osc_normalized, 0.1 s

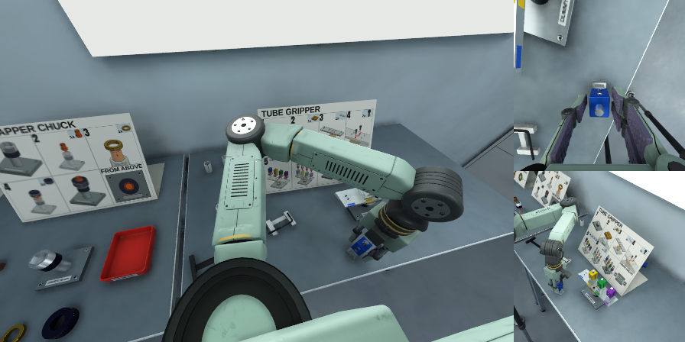R 330 -330 61, 0 0 -100, -95 -33 0, 41. Base. Head -12 48. Camera 233 -17 539, 65 -14 -74, -21 -98 0

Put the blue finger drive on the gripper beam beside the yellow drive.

[0.000, 0.000, 0.000, 0.000, 0.000, 0.000, 0.94, 0.000, 0.000, 0.000, 0.000, 0.000]
